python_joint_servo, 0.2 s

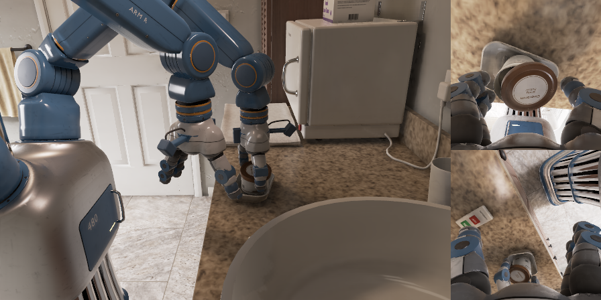R joints 8 33 25 112 -43 52 -105, 438 -113 120, 0 0 -100, -87 50 0, 115, tips 0 -72 115, 15 71 117, -15 70 117. L joints -21 54 -11 84 -14 49 125, 538 41 62, 0 0 -100, 18 -98 0, 90, tips 0 57 116, 15 -55 117, -15 -56 117. Torso joints 192. Camera 534 -662 408, -8 92 -39, 100 6 -5
right.servo_j([0.137, 0.572, 0.429, 1.952, -0.753, 0.908, -1.828])
right.gripper.move(0.115)
right.move_thumb(0.000, -0.072, 0.115)
right.move_index(0.015, 0.071, 0.117)
right.move_middle(-0.015, 0.070, 0.117)
left.servo_j([-0.375, 0.944, -0.188, 1.458, -0.252, 0.856, 2.187])
left.gripper.move(0.090)
left.move_thumb(0.000, 0.057, 0.116)
left.move_index(0.015, -0.055, 0.117)
left.move_middle(-0.015, -0.056, 0.117)
torso.move(0.192)

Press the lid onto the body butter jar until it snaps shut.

right.move_index(0.016, 0.071, 0.117)
right.move_middle(-0.016, 0.071, 0.118)
left.servo_j([-0.373, 0.940, -0.189, 1.463, -0.252, 0.854, 2.184])
left.gripper.move(0.091)
left.move_thumb(0.000, 0.058, 0.115)
left.move_index(0.015, -0.056, 0.117)
